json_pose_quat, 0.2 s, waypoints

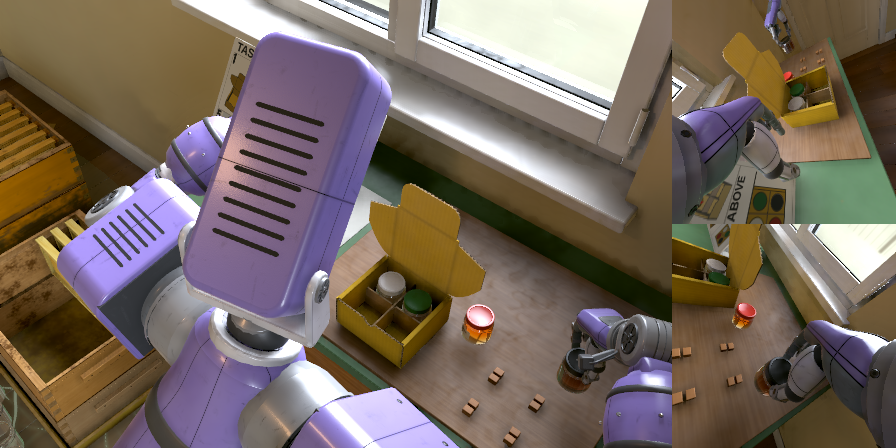R 554 -191 131, 0 0 -100, 64 77 0, 28, tips 15 17 124, 15 75 126, 7 45 63, -10 42 56. L 440 310 149, 0 0 -100, -51 86 0, 36, tips 15 -12 125, 15 -82 126, 6 -43 74, -10 -40 66. Base. Camera -141 -379 1071, 47 51 -72, 74 -67 0
{"right": {"position": [0.554, -0.191, 0.131], "rotation": [0.002, 0.338, 0.941, 0.000], "gripper": 0.028, "thumb": [0.015, 0.017, 0.124], "index": [0.015, 0.075, 0.126], "middle": [0.007, 0.045, 0.063], "ring": [-0.010, 0.042, 0.056]}, "left": {"position": [0.440, 0.310, 0.149], "rotation": [0.002, 0.263, -0.965, 0.000], "gripper": 0.036, "thumb": [0.015, -0.012, 0.125], "index": [0.015, -0.082, 0.126], "middle": [0.006, -0.043, 0.074], "ring": [-0.010, -0.040, 0.066]}, "base": [0.000, 0.000, 0.000]}

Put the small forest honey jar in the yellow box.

{"right": {"position": [0.537, -0.168, 0.142], "rotation": [0.001, 0.337, 0.941, 0.000], "gripper": 0.013, "thumb": [0.016, 0.037, 0.120], "index": [0.017, 0.054, 0.120], "ring": [-0.010, 0.042, 0.057]}, "left": {"gripper": 0.035, "middle": [0.006, -0.044, 0.074]}}
